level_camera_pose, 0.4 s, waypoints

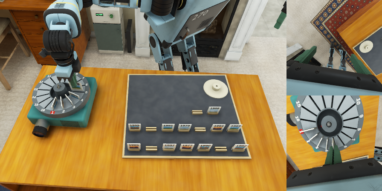R -277 656 562, 0 100 0, 8 0 100, 2. L 605 534 802, 0 100 0, -83 0 -56, 110. Base. Camera 818, 0 80 60, 100 0 0
R431664391500600500508500600002 L651634450500600500417500444110 B500500500

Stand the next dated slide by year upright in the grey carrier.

R431666391500600500508500600000
